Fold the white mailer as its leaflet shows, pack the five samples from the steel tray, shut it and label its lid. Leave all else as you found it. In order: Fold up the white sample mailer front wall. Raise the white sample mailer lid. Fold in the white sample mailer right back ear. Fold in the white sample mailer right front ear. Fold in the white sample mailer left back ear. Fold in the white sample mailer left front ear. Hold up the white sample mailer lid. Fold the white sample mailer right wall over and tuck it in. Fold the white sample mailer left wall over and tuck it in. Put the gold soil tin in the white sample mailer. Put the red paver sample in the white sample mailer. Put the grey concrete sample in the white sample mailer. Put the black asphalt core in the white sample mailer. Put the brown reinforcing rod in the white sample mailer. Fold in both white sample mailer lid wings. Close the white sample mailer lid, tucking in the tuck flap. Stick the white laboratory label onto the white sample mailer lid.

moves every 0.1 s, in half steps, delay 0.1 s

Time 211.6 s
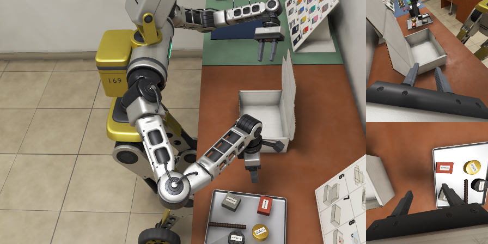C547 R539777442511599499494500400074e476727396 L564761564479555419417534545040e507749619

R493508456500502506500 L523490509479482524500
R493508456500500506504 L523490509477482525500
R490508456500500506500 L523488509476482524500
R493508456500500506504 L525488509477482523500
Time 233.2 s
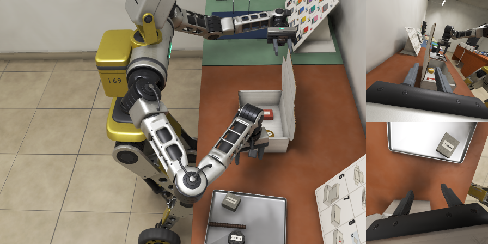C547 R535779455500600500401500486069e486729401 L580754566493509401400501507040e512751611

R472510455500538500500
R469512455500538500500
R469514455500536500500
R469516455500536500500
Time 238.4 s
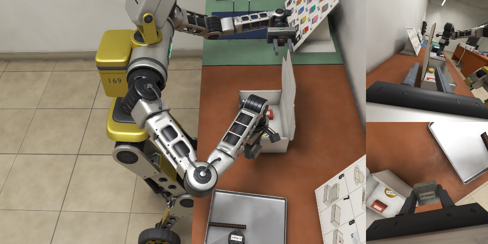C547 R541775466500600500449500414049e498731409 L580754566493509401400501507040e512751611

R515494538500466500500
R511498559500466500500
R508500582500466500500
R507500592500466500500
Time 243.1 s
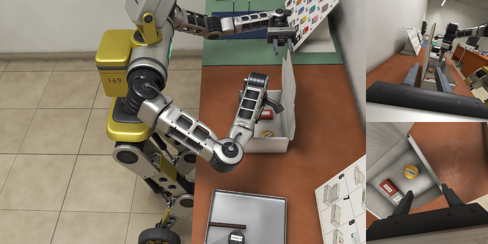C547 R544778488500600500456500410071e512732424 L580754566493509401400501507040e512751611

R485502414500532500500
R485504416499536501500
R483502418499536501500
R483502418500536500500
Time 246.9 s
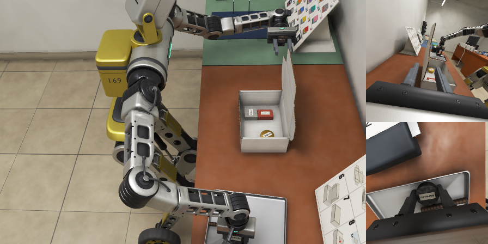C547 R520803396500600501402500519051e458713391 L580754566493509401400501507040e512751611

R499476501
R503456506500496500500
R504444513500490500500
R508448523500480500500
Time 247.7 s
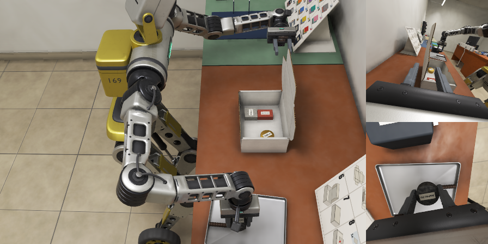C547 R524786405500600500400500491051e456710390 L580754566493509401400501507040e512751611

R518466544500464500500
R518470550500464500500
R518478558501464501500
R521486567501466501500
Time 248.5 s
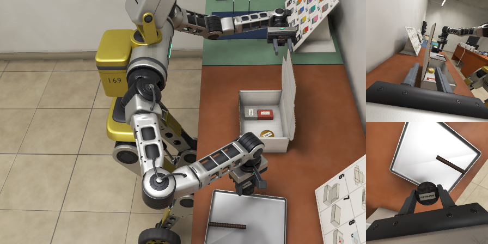C547 R533778433499600500419500441051e473720394 L580754566493509401400501507040e512750611

R522494576501464499500
R521494578501464499500
R518494578500464500500
R521494578500466500500
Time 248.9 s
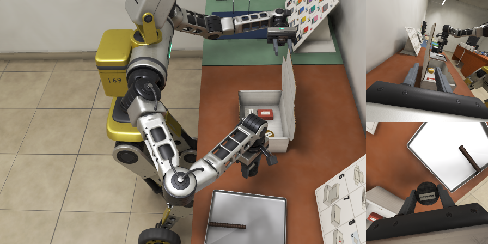C547 R538777452500600500441500419051e486726400 L580754566493509401400501507040e512750611

R522492576500466500500
R522494576500464500500
R521494578500464500500
R515496584501468499500
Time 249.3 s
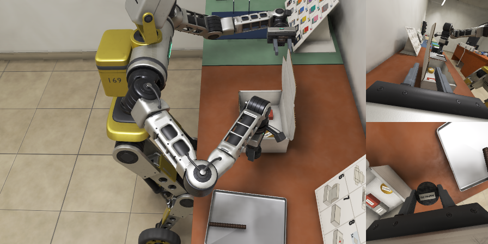C547 R542776467499600500462500408051e499730410 L580754566493509401400501507040e512750611

R509500589500470500500
R507500592500472500500
R505502591500472500500
R507510583501476499500
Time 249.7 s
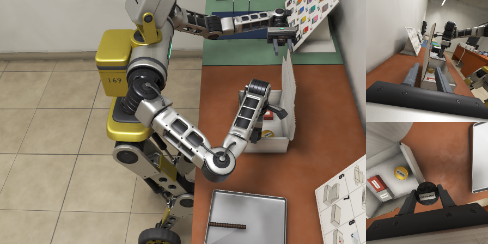C547 R544776486499600499483499401051e511732423 L580754566493509401400501507040e512750611

R507522575501482499500
R505538559501488501500
R503550545501492501500
R501560527
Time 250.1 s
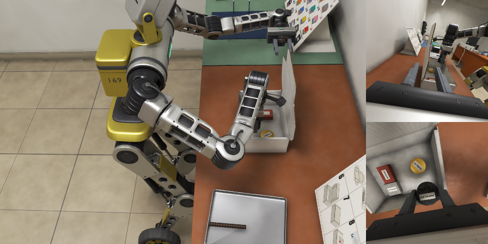C547 R545784500499600500493500400051e516736434 L580754566493509401400501507040e512750611

R500562514
R500562506
R499556501
R499546499
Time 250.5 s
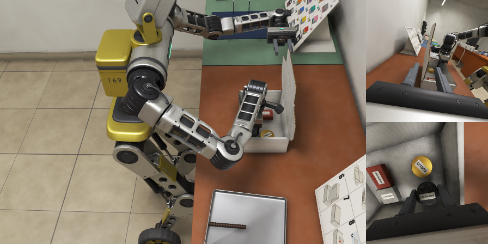C547 R545797502499600500493500400051e515741436 L580754566493509401400501507040e512750611

R499534499
R500522500
R500514500
R500508500
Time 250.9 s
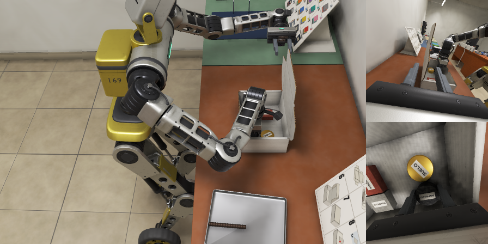C547 R545803501499600500493500400051e514743437 L580754566493509401400501507040e512750611

R500502500500500500514
R500500500500500500511
hold
hold
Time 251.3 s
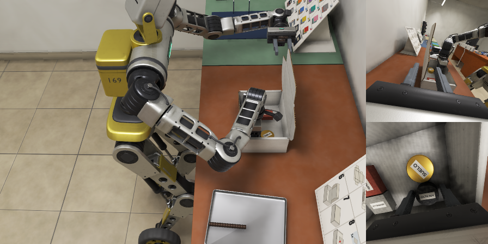C547 R545803501499600500493500400062e514744437 L580754566493509401400501507040e512750611

hold
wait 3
R500478500
R499458499
R500446497
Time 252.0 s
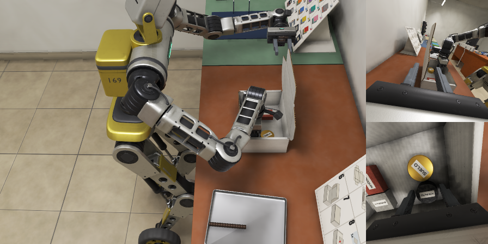C547 R545799501499600500493500400062e514742436 L580754566493509401400501507040e512750611

R501442496
R500428494
R497420486500500500483
R497438458e493478465
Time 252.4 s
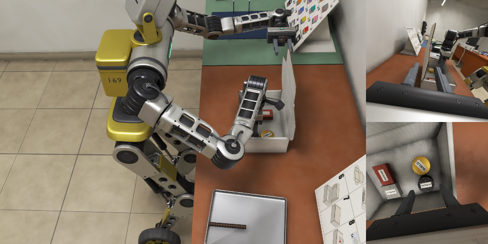C547 R545784500500600500493500400047e516735433 L580754566493509401400501507040e512750611

R496464428500502500486
R491482414
R488488411499502501500
R481496409499504501500
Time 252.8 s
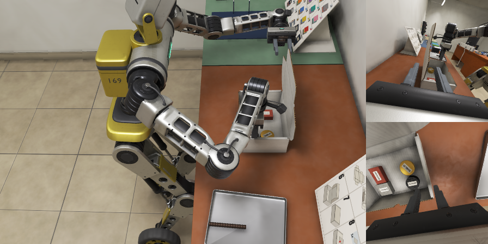C547 R543778482500600500492500400033e509732419 L580754566493509401400501507040e512751611

R475502409
R474504411500502500500
R472502412
R472502412500502500500
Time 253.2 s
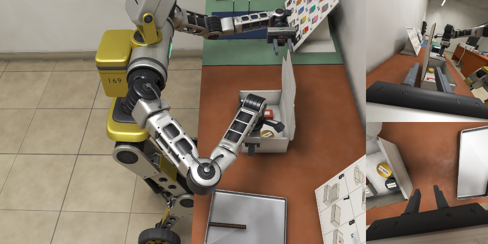C547 R537778463500600500490500400033e494728405 L580754566493509401400501507040e512751611

R472502412
R474504411499502499500
R472506412
R466510415499502501500
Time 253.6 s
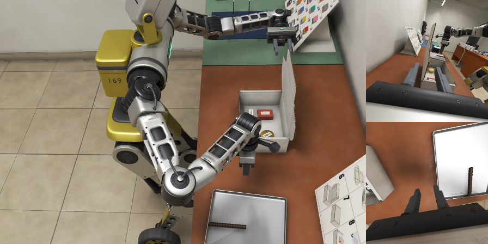C547 R531779444501600500489500401033e477721395 L580754566493509401400501507040e512751611

R461514418
R459516419500502500500
R458518421
R459518419500502500500
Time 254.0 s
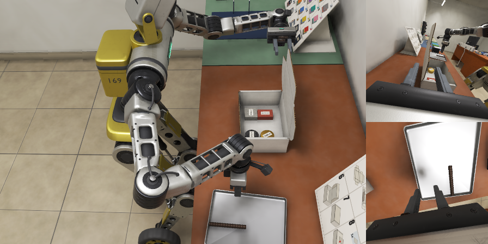C547 R522783426500600500488500401033e461713391 L580754566493509401400501507040e512751611

R461520421
R468532431
R478544443
R490550465500502500500
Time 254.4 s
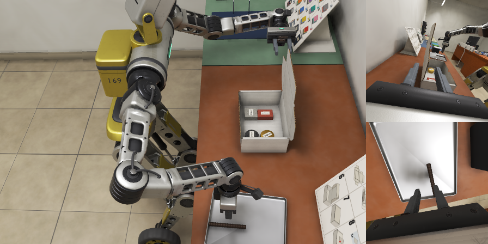C547 R515789411500600500487500401033e452706390 L580754566493509401400501507040e512751611

R499548484
R500546497
R500540500
R500532500
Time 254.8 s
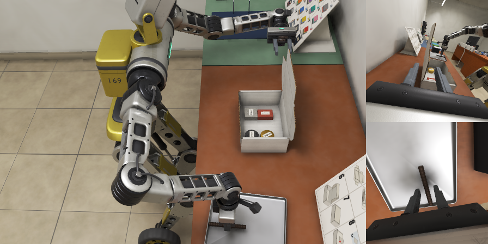C547 R515799409500600500486500401033e454709390 L580754566493509401400501507040e512751611

R500524500
R500514500
R500504500
hold
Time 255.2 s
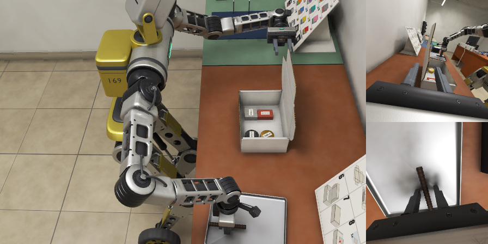C547 R515803409500600500486500401033e456711390 L580754566493509401400501507040e512751611

R500500500500500500473
hold
hold
hold
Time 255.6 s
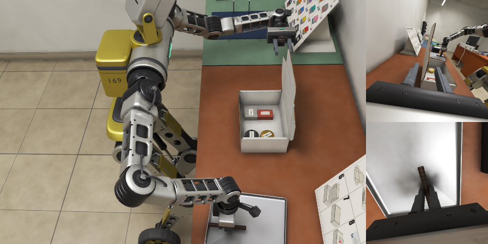C547 R515803409500600500486500401013e456711390 L580754566493509401400501507040e512751611

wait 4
R503488500
R504474501
R504454504
R504442513
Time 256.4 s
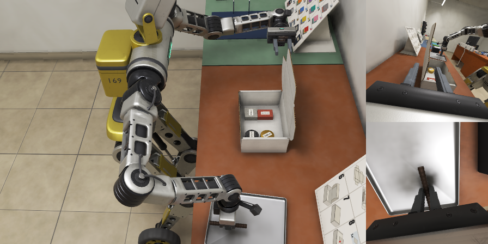C547 R516797409500600500486500401013e454709390 L580754566493509401400501507040e512751611

R517440534500498500500
R531444554
R539446565499498501500
R542448568500496500500
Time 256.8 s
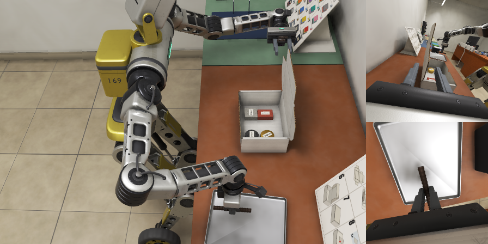C547 R521785419500600500487500401013e458711390 L580754566493509401400501507040e512751611

R545460571
R546476575500498500500e573536515
R548486579500498500500
R549488581500498500500
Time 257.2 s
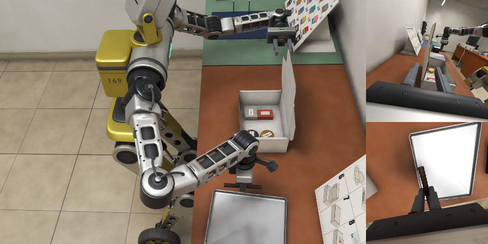C547 R531779435500600500489500401013e473719393 L580754566493509401400501507040e512751611

R549490581500498500500
R550490582500498500500
R549492584
R548492582501496499500
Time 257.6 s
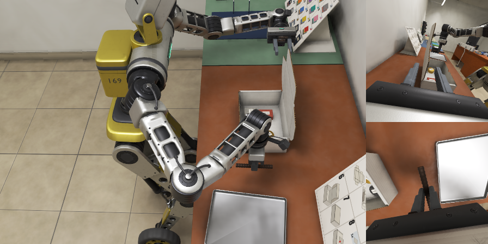C547 R542777453500600499491499400013e492726403 L580754566493509401400501507040e512751611

R545492582
R542494585
R531498588500498500500
R518502592
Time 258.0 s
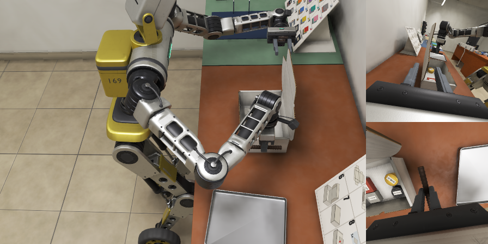C547 R551776472500600500493500400013e507729416 L580754566493509401400501507040e512751611

R511502593
R511502593
R511506588500498500500
R509512581
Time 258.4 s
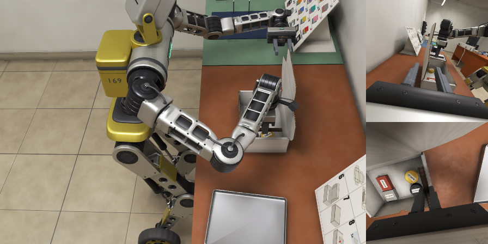C547 R554777492499600499494499400013e517731431 L580754566493509401400501507040e512751611

R510518575
R511520574501500499500
R510520572
R508522568
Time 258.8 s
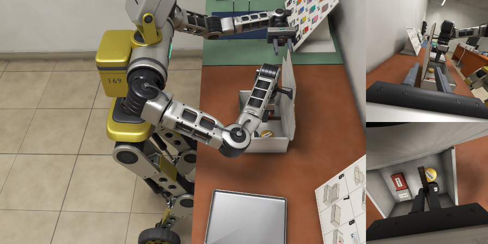C547 R556781508500600500494500400013e522733445 L580754566493509401400501507040e512751611

R504540547
R501560524
R500566508
R500560503
